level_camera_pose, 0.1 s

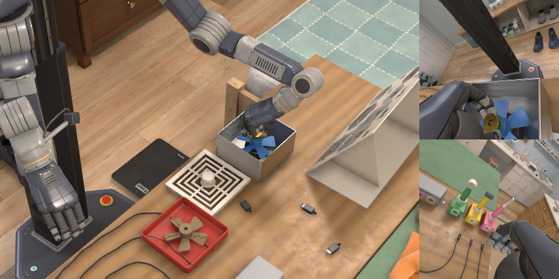R -264 1161 861, 0 100 0, 61 0 -79, 62, tips 14 8 125, 21 85 125, 4 86 125, -12 86 122, -28 88 109. L 163 1380 1321, 0 100 0, 100 0 -6, 22, tips 15 -28 124, 24 -64 125, 6 -66 125, -10 -43 56, -22 -42 51. Base. Camera 1465, 2 73 68, 100 -2 0
R434790465500600500561500421062t500500500i500500500m500500500r500500500l500500500 L541845580500600500600500494022t500500500i500500500m500500500r500500500l500500500 B500500500

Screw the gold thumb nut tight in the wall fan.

L541845580500600500600500494007t500479493i498512496m499509496
